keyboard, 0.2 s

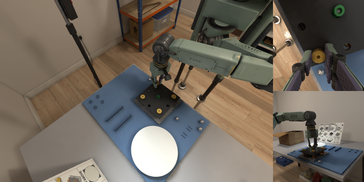R 91 573 406, 0 100 0, -93 0 -38, 23. Base. Camera 666, -4 85 52, 100 4 0

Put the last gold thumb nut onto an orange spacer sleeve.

> f1 w1 x7
